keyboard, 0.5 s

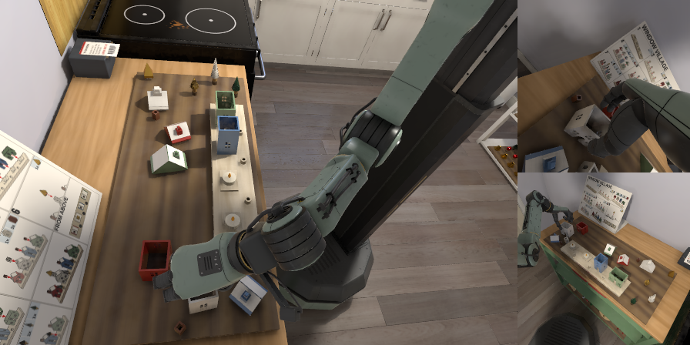R -26 596 192, -6 96 26, -97 0 -26, 76, tips 20 8 149, 31 104 150, 9 103 150, -13 49 79. Base. Camera 695, 12 78 61, 99 -15 0

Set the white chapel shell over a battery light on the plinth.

> d1 f14 w1
